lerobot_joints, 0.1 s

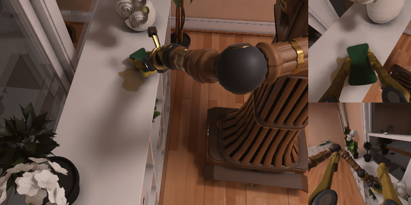R joints 128 48 79 134 30 16 112, 385 21 746, 41 91 -7, 84 -41 -36, 100. L joints 106 32 41 100 25 13 84, 570 113 342, 53 -48 -70, -68 -73 0, 39. Torso joints 481. Camera 416 760 1141, 10 -51 -85, -99 -13 -4
{"right_j1.pos": 128.2, "right_j2.pos": 48.4, "right_j3.pos": 78.7, "right_j4.pos": 134.1, "right_j5.pos": 29.9, "right_j6.pos": 16.2, "right_j7.pos": 111.8, "right_grip.pos": 100, "left_j1.pos": 105.9, "left_j2.pos": 32.2, "left_j3.pos": 41.3, "left_j4.pos": 100.5, "left_j5.pos": 25.1, "left_j6.pos": 13.0, "left_j7.pos": 84.0, "left_grip.pos": 39, "t1.pos": 481.4}

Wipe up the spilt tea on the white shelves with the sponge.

{"right_j1.pos": 128.2, "right_j2.pos": 48.4, "right_j3.pos": 78.7, "right_j4.pos": 134.1, "right_j5.pos": 29.8, "right_j6.pos": 16.3, "right_j7.pos": 111.8, "right_grip.pos": 100, "left_j1.pos": 104.9, "left_j2.pos": 31.5, "left_j3.pos": 42.2, "left_j4.pos": 100.1, "left_j5.pos": 24.8, "left_j6.pos": 12.9, "left_j7.pos": 83.8, "left_grip.pos": 37, "t1.pos": 481.4}
